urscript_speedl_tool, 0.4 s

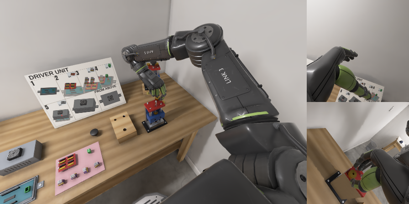R 19 393 434, 9 99 -7, 80 -12 -58, 29, tips 15 25 124, 23 69 125, 6 69 125, -10 40 66, -21 39 59. L -349 -25 155, 25 41 88, 84 37 -41, 96, tips 15 12 123, 21 -106 124, 4 -106 125, -13 -107 122, -28 -104 102. Base. Head -29 45. Camera 583, 0 71 70, 100 0 0

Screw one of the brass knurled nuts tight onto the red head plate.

speedl(in_tool([0.001, 0.000, 0.013, -0.02, 0.27, -2.11]), a=5) # right
rq_move(177) # right
set_thumb([0.000, 0.000, 0.000]) # right
set_index([0.000, 0.000, 0.000]) # right
set_middle([0.000, 0.000, 0.000]) # right
set_ring([0.000, 0.000, 0.000]) # right
set_little([0.000, 0.000, 0.000]) # right
speedl(in_tool([0.000, 0.000, 0.001, 0.00, 0.00, 0.00]), a=5) # left
rq_move(0) # left
set_thumb([0.000, 0.000, 0.000]) # left
set_index([0.000, 0.000, 0.000]) # left
set_middle([0.000, 0.000, 0.000]) # left
set_ring([0.000, 0.000, 0.000]) # left
set_little([0.000, 0.000, 0.000]) # left
set_base([0.000, 0.000, 0.000])
set_head([0.00, 0.00])
